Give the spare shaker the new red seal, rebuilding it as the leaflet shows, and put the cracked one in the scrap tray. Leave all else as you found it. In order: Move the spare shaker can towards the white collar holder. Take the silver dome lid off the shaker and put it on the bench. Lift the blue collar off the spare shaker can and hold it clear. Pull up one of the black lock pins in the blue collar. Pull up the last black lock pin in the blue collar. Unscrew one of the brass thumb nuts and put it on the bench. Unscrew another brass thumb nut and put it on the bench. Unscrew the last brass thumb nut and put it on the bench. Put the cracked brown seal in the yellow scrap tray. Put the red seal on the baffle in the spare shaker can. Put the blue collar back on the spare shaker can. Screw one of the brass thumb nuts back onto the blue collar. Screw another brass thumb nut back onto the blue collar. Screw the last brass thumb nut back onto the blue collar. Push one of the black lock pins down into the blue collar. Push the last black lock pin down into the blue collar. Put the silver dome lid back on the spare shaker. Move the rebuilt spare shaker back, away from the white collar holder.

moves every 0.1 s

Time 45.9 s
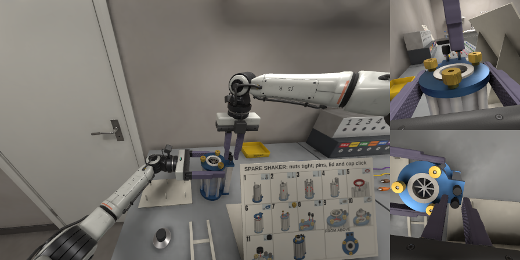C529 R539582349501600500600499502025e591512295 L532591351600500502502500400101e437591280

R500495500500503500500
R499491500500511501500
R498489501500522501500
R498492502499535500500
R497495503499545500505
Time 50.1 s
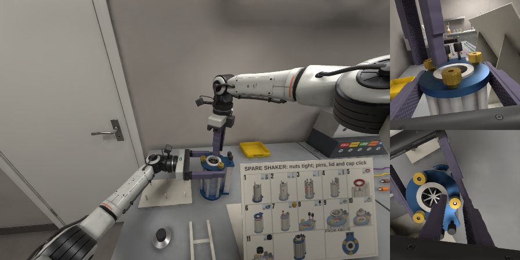C529 R528585360500600500551500586030e570510298 L532591351600500502502500400101e437591280

R500505500
hold
hold
R500500500500500500481
hold
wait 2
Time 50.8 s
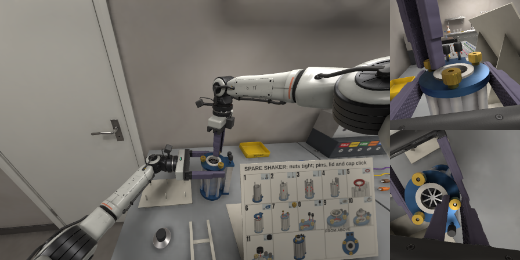C529 R528586360500600500551500586020e570510298 L532591351600500502502500400101e437591280

hold
hold
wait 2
R500500500500477501500
R500500500500454501500
R500500500500447500500
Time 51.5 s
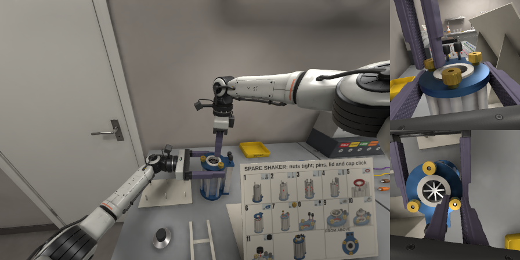C529 R528586360500600500509500600020e571512299 L532591351600500502502500400101e437591280

R500500500500446500500
R500500500500446500500
R500500501500446500500
R500500501500446500500
R500500501500446501500
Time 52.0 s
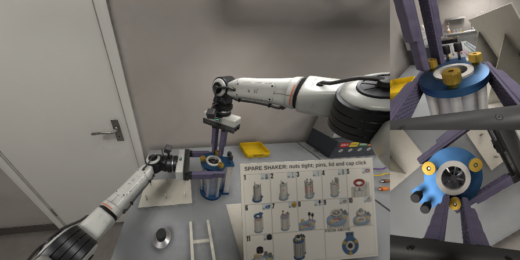C529 R528586360500600500418500558020e572515300 L532591351600500502502500400101e437591280

R500499501500446501500
R500499501500446500500e502502499
R500499501501446500500
R500499501501446501500
R500499501500446501500
